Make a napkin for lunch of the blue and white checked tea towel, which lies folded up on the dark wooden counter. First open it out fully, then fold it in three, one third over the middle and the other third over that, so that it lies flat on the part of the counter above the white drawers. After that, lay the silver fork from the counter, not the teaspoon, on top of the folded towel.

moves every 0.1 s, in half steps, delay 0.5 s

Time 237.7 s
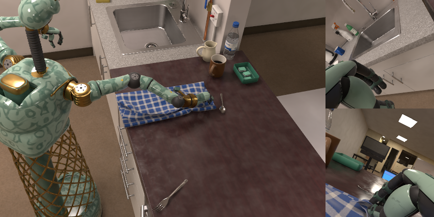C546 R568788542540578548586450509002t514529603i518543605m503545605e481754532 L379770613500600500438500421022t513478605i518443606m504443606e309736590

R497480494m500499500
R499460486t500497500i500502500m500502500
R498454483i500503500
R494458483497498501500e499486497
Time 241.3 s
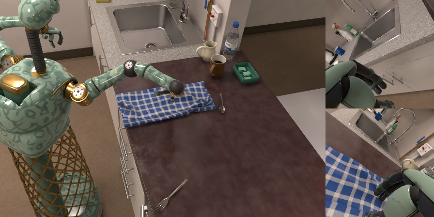C546 R524774529499600509508491599030t513518604i518561605m504560605e479732526 L379770613500600500438500421022t513478605i518443606m504443606e309736590

R475536511497478498500e495502513
R480546507498488499500e497504510
R485550503e503506504
R491542500
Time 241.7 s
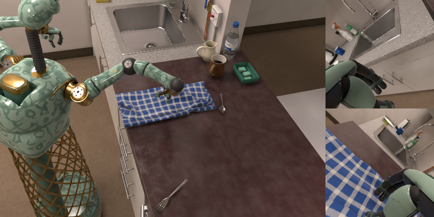C546 R518778532499600504482496598030t513518604i518561605m504560605e477730528 L379770613500600500438500421022t513478605i518443606m504443606e309736590

R496528500500500500500
R497514501
hold
R498504499
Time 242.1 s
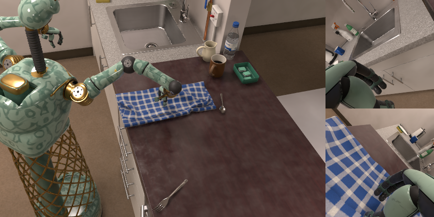C546 R514788534499600502471498596030t513518604i518561605m504560605e477731529 L379770613500600500438500421022t513478605i518443606m504443606e309736590

hold
hold
hold
R499502497502500501500t501498500i500502500m500503500
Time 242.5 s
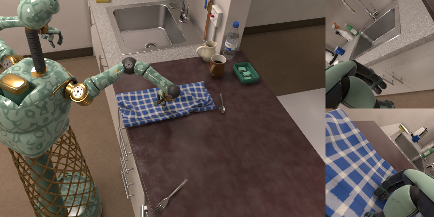C546 R514792534499600502471498596030t512518604i518561605m504560605e477732530 L379770613500600500438500421022t513478605i518443606m504443606e309736590

R500502496m500504500
R501502494t502495500i500504500m500504500
R500502491t502493500i500504500m500504500
R500502491t501492501i500504500m500503500
R500502491t501490501i500504500m500504500
R501504489t500490500
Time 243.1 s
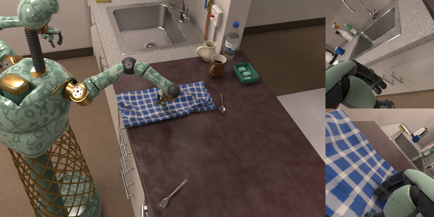C546 R514792534499600502471498596032t512518604i518562605m504562605e477732530 L379770613500600500438500421022t513478605i518443606m504443606e309736590

R501504489t500488500i500505500m500505500
R503504490t500489500i500503500
R503504490t501487499i500505500m500507500
R501504489t500489499m500504500
